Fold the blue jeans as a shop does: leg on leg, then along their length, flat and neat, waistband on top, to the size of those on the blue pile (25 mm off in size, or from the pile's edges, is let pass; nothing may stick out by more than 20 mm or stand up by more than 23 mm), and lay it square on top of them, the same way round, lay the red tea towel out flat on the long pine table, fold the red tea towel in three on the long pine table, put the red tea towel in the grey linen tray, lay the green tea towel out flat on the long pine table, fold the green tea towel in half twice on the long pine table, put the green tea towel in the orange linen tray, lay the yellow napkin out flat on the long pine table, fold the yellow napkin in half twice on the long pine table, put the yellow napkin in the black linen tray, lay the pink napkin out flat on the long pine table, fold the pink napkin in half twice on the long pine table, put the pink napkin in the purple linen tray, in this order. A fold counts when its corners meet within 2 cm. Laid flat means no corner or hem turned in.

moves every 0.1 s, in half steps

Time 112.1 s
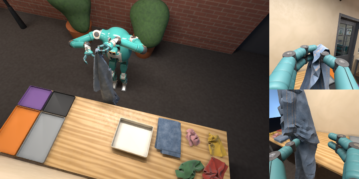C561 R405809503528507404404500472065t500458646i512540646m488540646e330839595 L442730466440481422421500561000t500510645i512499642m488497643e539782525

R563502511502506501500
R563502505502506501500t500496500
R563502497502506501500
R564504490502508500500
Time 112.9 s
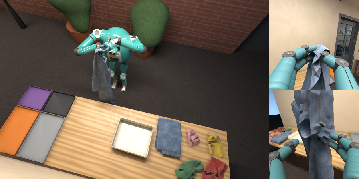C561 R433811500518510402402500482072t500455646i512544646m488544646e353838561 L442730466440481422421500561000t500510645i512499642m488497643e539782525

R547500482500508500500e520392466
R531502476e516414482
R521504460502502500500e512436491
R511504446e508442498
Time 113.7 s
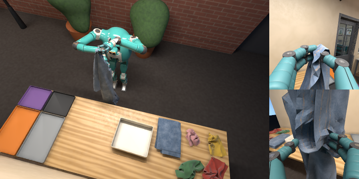C561 R440813482514510401401500486072t500455646i512544646m488544646e359808556 L442730466440481422421500561000t500510645i512499642m488497643e539782525

R497502486e499486504
hold
hold
hold
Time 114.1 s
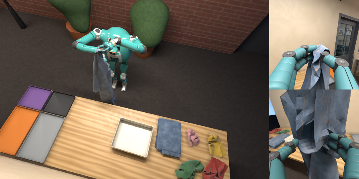C561 R439813480514510402401500486072t500455646i512544646m488544646e359807557 L442731466440481422421500561000t500510645i512499642m488497643e539782525

hold
hold
R501498504
hold
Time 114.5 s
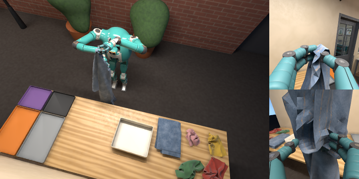C561 R439813481514510402401500486072t500455646i512544646m488544646e359806557 L442730466440481422421500561000t500510645i512499642m488497643e539782525

hold
hold
hold
hold
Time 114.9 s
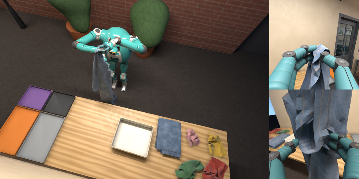C561 R439813481514510402401500486072t500455646i512544646m488544646e359806557 L442730466440481422421500561000t500510645i512499642m488497643e539782525

hold
hold
hold
hold
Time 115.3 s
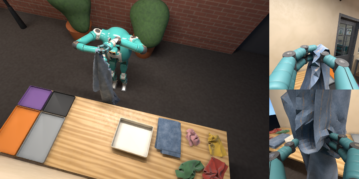C561 R439813481514510402401500486072t500455646i512544646m488544646e359806557 L442730466440481422421500561000t500510645i512499642m488497643e539782525

hold
hold
hold
hold
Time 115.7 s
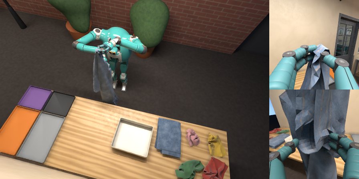C561 R439813481514510402401500486072t500455646i512544646m488544646e359806557 L442730466440481422421500561000t500510645i512499642m488497643e539782525

hold
hold
hold
hold
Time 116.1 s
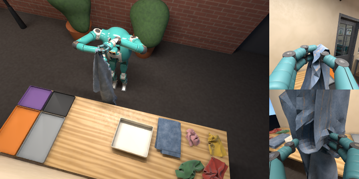C561 R439813481514510402401500486072t500455646i512544646m488544646e359806557 L442730466440481422421500561000t500510645i512499642m488497643e539782525

hold
hold
hold
hold
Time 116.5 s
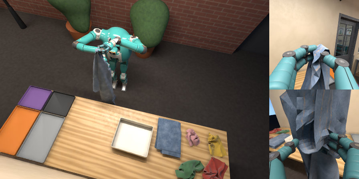C561 R439813481514510402401500486072t500455646i512544646m488544646e359806557 L442730466440481422421500561000t500510645i512499642m488497643e539782525

hold
hold
hold
hold
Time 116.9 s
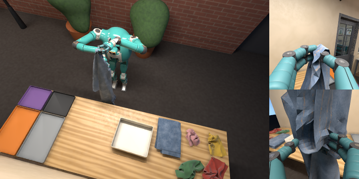C561 R439813481514510402401500486072t500455646i512544646m488544646e359806557 L442730466440481422421500561000t500510645i512499642m488497643e539782525

hold
hold
hold
hold
